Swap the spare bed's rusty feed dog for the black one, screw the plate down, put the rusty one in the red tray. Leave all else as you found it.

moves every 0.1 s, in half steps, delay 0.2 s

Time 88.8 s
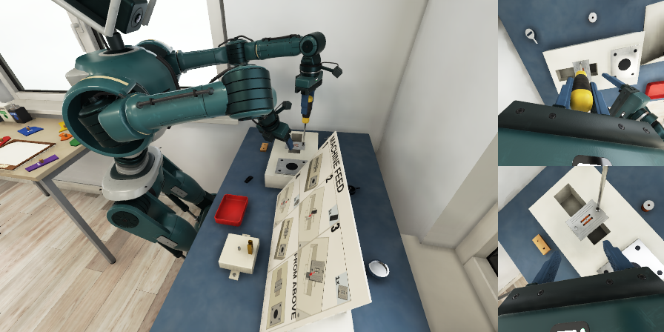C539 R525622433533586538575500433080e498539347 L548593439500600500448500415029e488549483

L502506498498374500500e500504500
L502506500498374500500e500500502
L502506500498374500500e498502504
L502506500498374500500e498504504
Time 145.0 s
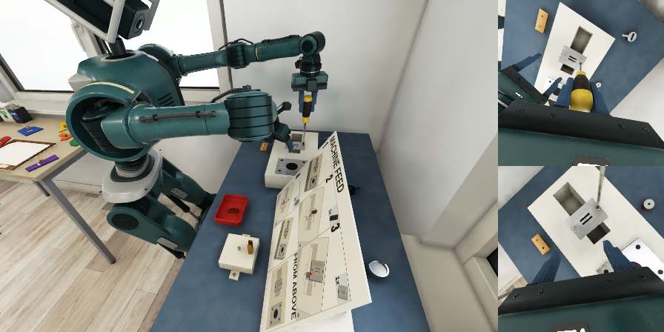C539 R525623433533586538574500433080e499547343 L548593440500600500599500490029e488551483

L500506498500626500500
L500506498500626500500
L500506498500626500500e500496500
L500506498500626500500
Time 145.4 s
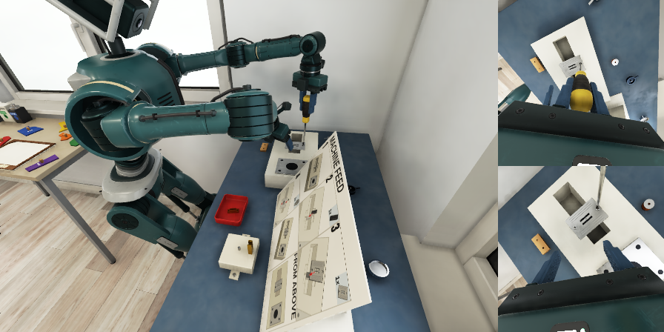C539 R525623433533586538574500433080e499547343 L548593440500600500555499417029e488551483

L498506498500626500500
L498508500500626500500
L498508500500626500500
L498508500500626500500e500498502
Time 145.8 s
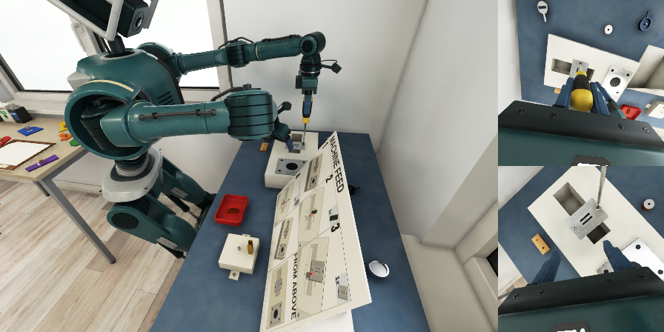C539 R525623433533586538574500433080e499547343 L548593439501600499470500405029e488551483

L498508500502626500500e502496500
L500508502502626502500e500498498
L500506502502626502500
L500506502500626500500
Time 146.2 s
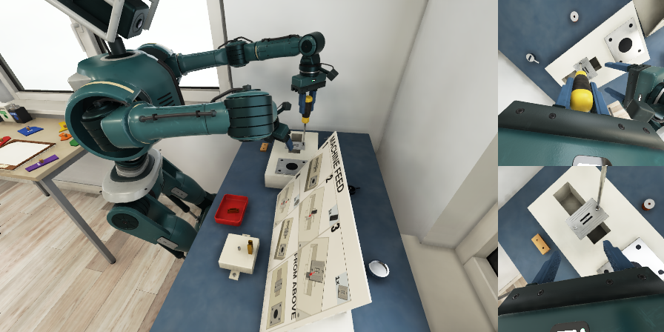C539 R525623433533586538574500433080e499547343 L548593439500600499407500463029e488550484

L498506502500626500500
L500508504500626500500
L500506504502626500500e498498502
L500506502502618500500e500494500
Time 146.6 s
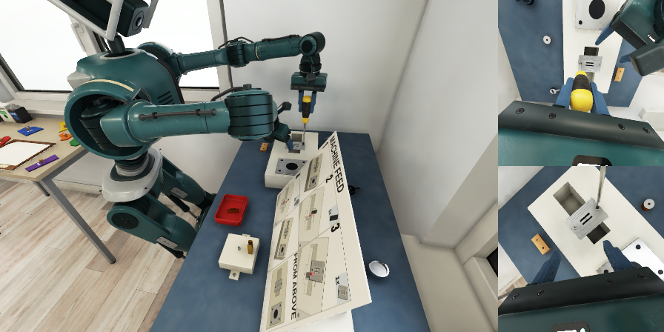C539 R525623433533586538574500433080e499547343 L547593439500600499413500549029e488550484

L500496502502576500500
L500488502502524500500
L500486502500458500500
L500492500500406500500
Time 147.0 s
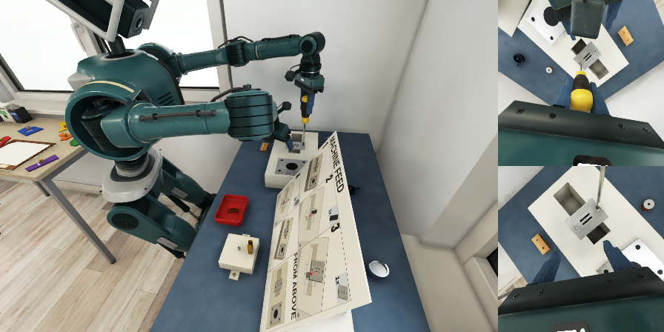C539 R525623433533586538574500433080e499547343 L547593439499600500470500596029e488550484

L500498498500380500500
L500500498500376500500e500498498
L500500498500376500500e500494498
L500500498500376500500e500498498
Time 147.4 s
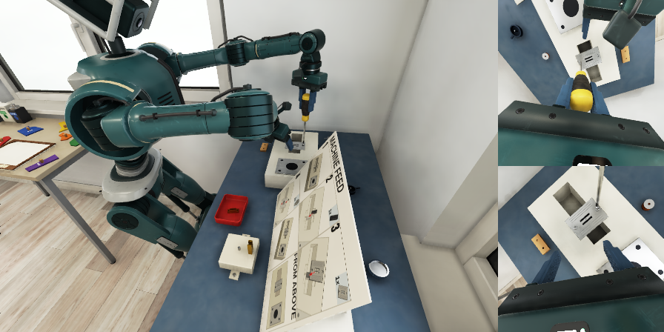C539 R525623433533586538574500433080e499547343 L548592440500600500426500568029e488550484

L500498498500376500500e504500496
L502500498500376500500e502500496
L502500500500376500500e500498498
L502502500500376500500
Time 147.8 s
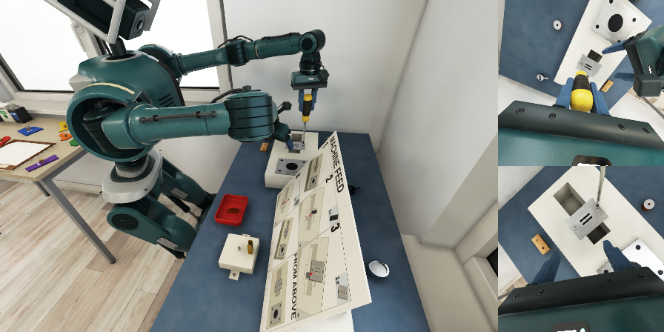C539 R525623433533586538574500433080e499547343 L548592439500600500401500486029e488549483

L502498500498376500500
L500498500498376500500
L500500502500376500500e502498500
L500500502500376500500e502496500
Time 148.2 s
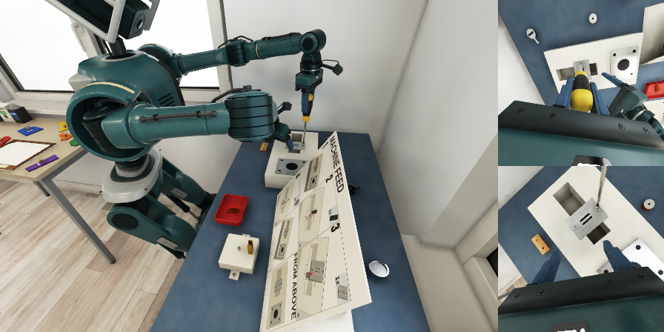C539 R525623433533586538574500433080e499547343 L548592439500600499448500414029e488549483

L500500502500374500500e502498500
L500500502500374500500e500502500
L500500502500376500500
L500500500500376500500
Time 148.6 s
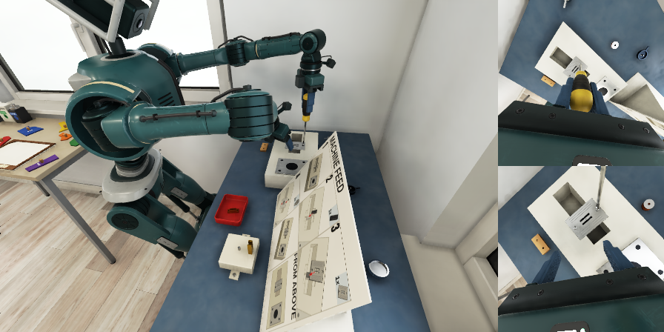C539 R525623433533586538574500433080e499547343 L548592440501600500534500406029e488549483

L500498500500376500500e500498500
L500500502500376500500e500498502
L498500502500376500500e498498504
L498500502500384500500
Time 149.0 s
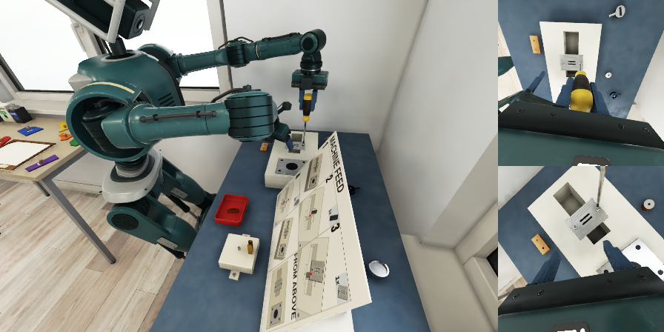C539 R525623433533586538574500433080e499547343 L548592440500600501594500467029e488550483

L500498500500424498500
L500496500500470498500
L500500500500494500500
hold
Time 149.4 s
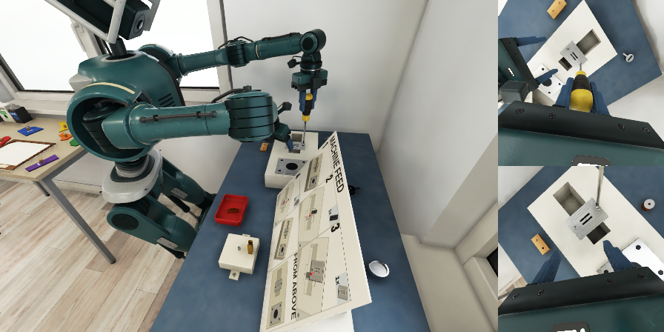C539 R525623433533586538574500433080e499547343 L548591440500600501591500541029e488550483

hold
L498510498
L496518498500508500500
L498516500500550500500
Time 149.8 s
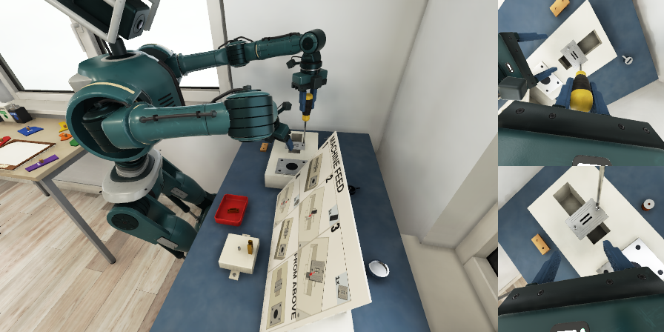C539 R525623433533586538574500433080e499547343 L548591440500600501590500543029e488550483

L500508500500594500500
L502508500500620500500e500498500
L502508500500626502500e500496498
L502508500500626502500e500500498
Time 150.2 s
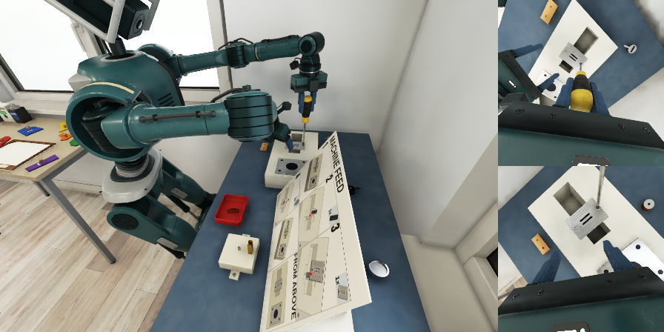C539 R525623433533586538574500433080e499547343 L547593440501600500599499512029e488551484

L502508498500624500500e502502498
L500506498500624500500e500502500
L500506498500626500500e500502500
L500506498500626502500e500500498
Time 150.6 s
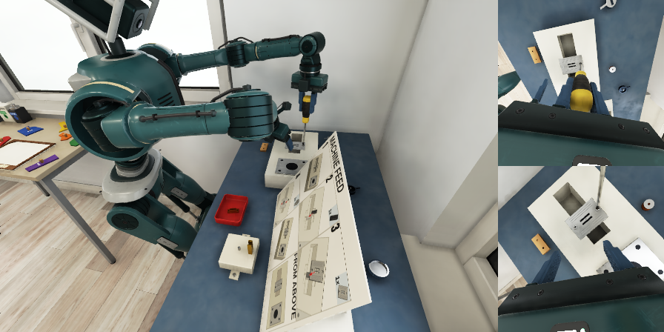C539 R525623433533586538574500433080e499547343 L548593440501600500572499431029e488550484

L498506498500626502500
L498506498500626500500
L496506498500626500500
L498506500500626502500
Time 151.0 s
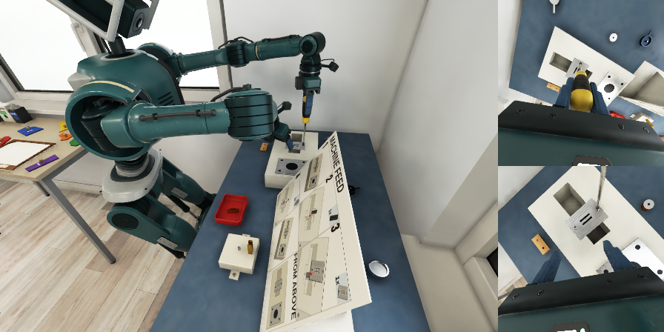C539 R525622433534586538574500433080e499547343 L548593439501600500492500400029e488550484

L498506500500626502500e502498498
L498506500500626502500e500496500
L498506500500624502500e498498500
L498506502500624502500e500502500
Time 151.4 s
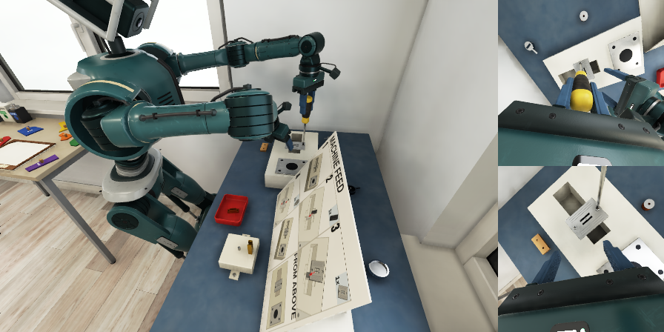C539 R525623433533586538574500433080e499547343 L548593439501600499417500444029e488550484

L498506502500626502500e500504500
L498506502502626502500e498502502
L498506502502626502500
L500506502500626502500
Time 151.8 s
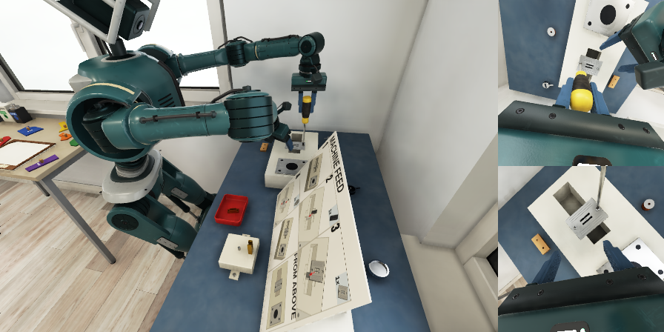C539 R525623433533586538574500433080e499547343 L547593439500600499404500529029e488550484

L500504502500616502500
L500496502500574502500
L498488500500522500500e500486500
L498486500500458500500
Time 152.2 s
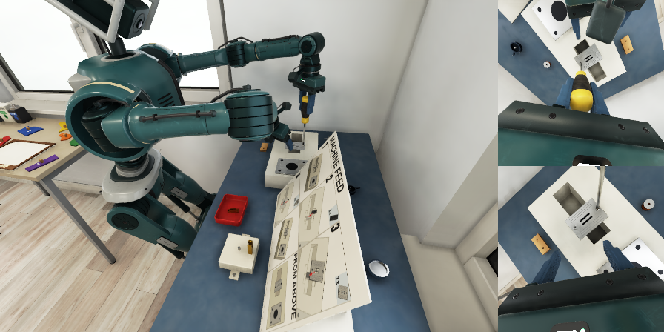C539 R525623433533586538574500433080e499547343 L547593439500600500460500592029e488551484

L498490500500406500500
L500498500500380500500
L502500498500376500500e500498498
L500500498500378502500e500496496
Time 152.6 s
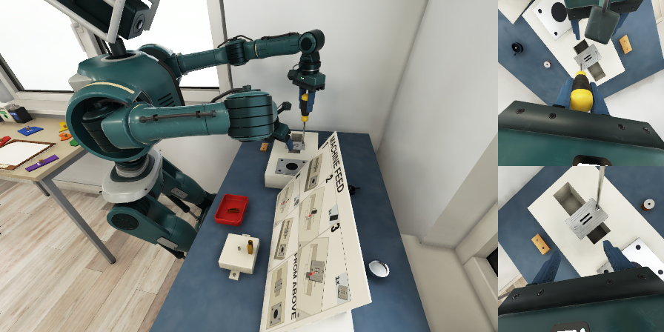C539 R525623433533586538574500433080e499547343 L547592439500600500443500582029e488549484

L500498498500376500500e502498496
L502500498500376500500e500500498
L502498498500376500500e500500498
L502500500500376500500e502500498
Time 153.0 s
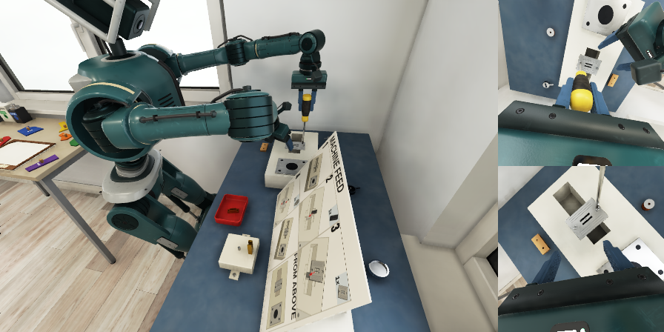C539 R525623433533586538574500433080e499548343 L547592439500600499400500508029e488549484

L500500500500376500500e500502500
L500500500500376500500
L502500500500374500500
L502498500500374500500e500498498
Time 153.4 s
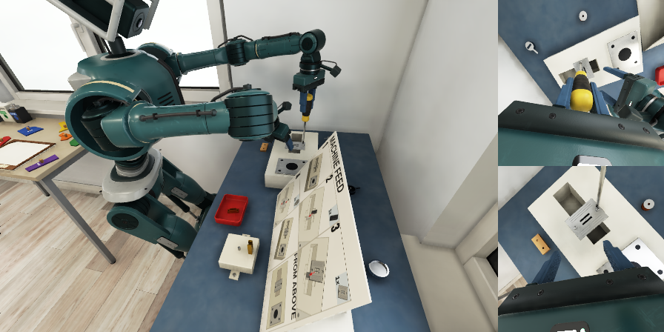C539 R525623433533586538574500433080e499547343 L548592439500600500431500428029e488549483

L500500502500376500500e500496502
L500500502500376500500e500498502
L500500502498376500500e500502502
L500502502500376500500e498502502
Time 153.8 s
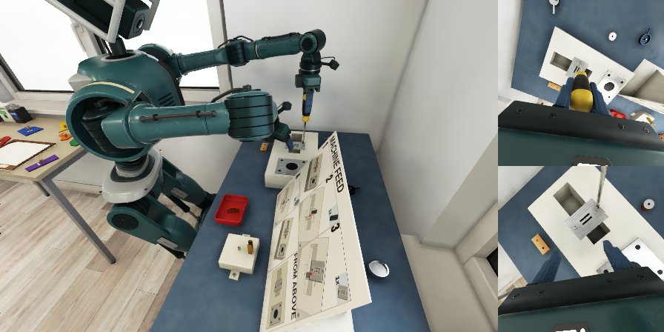C539 R525623433533586538574500433080e499547343 L548591439501600500512500401029e488549483

L500500502500376500500e500500502
L500498502500376500500e498500502
L498500502500376500500e500502502
L498500502500376500500e500502502
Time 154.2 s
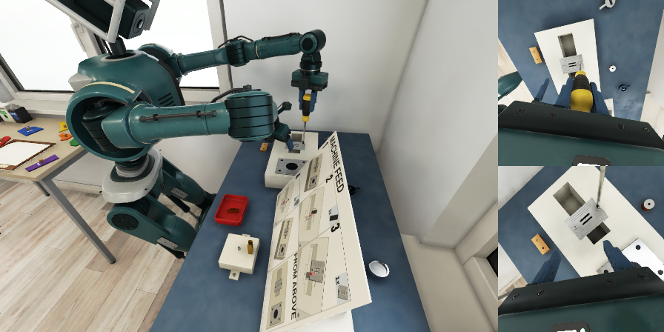C539 R525623433533586538574500433080e499547343 L548592440500600500585500447029e488549483

L498498500500384500500e500500502
L498500500500424500500
L500500500500470500500
L500502500500494500500
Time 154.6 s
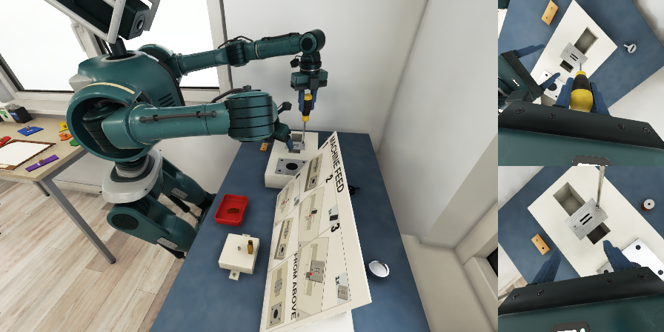C539 R525623433533586538574500433080e499547343 L547592440500600500595500530029e488550484

hold
hold
L500498500
hold
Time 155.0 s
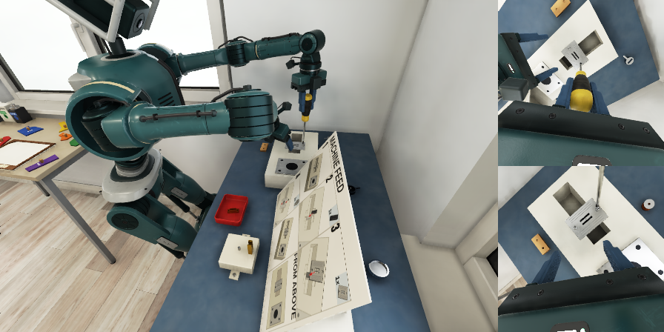C539 R525623433533586538574500433080e499547343 L547592440500600500590500543029e488550484

hold
L500498498
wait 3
L502508500
L502516502500508500500
L502516502500548500500
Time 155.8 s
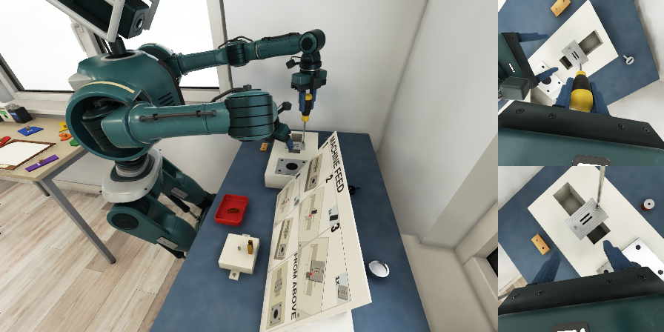C539 R525623433533586538574500433080e499547343 L547592440500600500590500543029e488550484

L502506500500594500500
L504504498500620500500
L504504498500624500500e498496498
L502504498500624500500e500494500
